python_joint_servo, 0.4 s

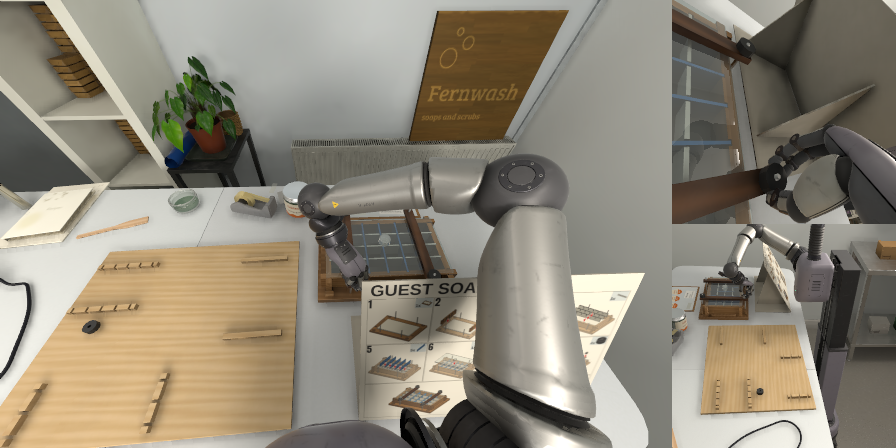R joints 120 22 56 103 134 98 29, 369 -69 99, 0 0 -100, -82 -58 1, 16, tips 5 25 103, 21 53 105, 4 54 105, -8 36 46. Torso joints 842. Base. Head -6 49. Camera 130 -9 563, 66 -6 -75, -10 -100 0
arm.servo_j([2.097, 0.379, 0.984, 1.793, 2.333, 1.706, 0.502])
arm.gripper.move(0.016)
arm.move_thumb(0.005, 0.025, 0.103)
arm.move_index(0.021, 0.053, 0.105)
arm.move_middle(0.004, 0.054, 0.105)
arm.move_ring(-0.008, 0.036, 0.046)
torso.move(0.842)
base.move(0.000, 0.000, 0.000)
head.move(-0.098, 0.850)

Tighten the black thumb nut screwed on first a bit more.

arm.servo_j([2.097, 0.425, 0.954, 1.755, 2.444, 1.647, 0.682])
arm.gripper.move(0.001)
arm.move_thumb(0.023, 0.054, 0.090)
arm.move_index(0.018, 0.040, 0.100)
arm.move_middle(0.004, 0.040, 0.099)
